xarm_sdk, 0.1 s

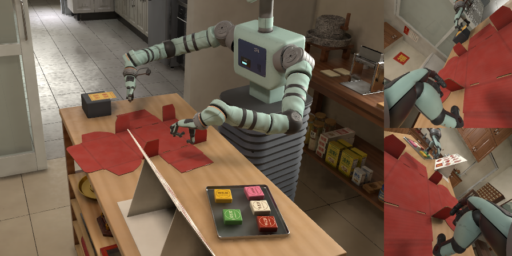R 601 -200 93, 14 20 -97, 56 79 25, 28, tips 13 11 91, 13 68 91, 5 36 62. L 597 198 92, 15 -19 -97, -56 79 -24, 29, tips 13 -11 91, 13 -67 92, 5 -36 62. Base. Camera 1390 1385 877, -51 -73 -46, -83 56 5
right.set_servo_cartesian([600.6, -200.2, 92.5, 165.8, 0.0, 145.0])
right.set_gripper_position(298)
right.move_thumb(12.9, 11.1, 90.6)
right.move_index(13.2, 67.6, 91.2)
right.move_middle(5.1, 36.3, 62.4)
left.set_servo_cartesian([597.5, 197.8, 92.5, -165.9, 0.6, -144.4])
left.set_gripper_position(302)
left.move_thumb(13.4, -10.6, 90.9)
left.move_index(13.3, -67.1, 91.7)
left.move_middle(5.0, -36.4, 62.4)
base.move(0.0, 0.0, 0.0)

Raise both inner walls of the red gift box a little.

right.set_servo_cartesian([585.0, -242.5, 72.0, 166.0, -0.3, 145.1])
right.set_gripper_position(301)
right.move_thumb(12.9, 11.2, 90.6)
right.move_index(13.2, 67.8, 91.2)
right.move_middle(5.1, 36.3, 62.5)
left.set_servo_cartesian([581.9, 239.6, 72.0, -166.1, 0.2, -144.5])
left.set_gripper_position(308)
left.move_index(12.9, -66.7, 91.8)
left.move_middle(5.0, -36.5, 61.8)
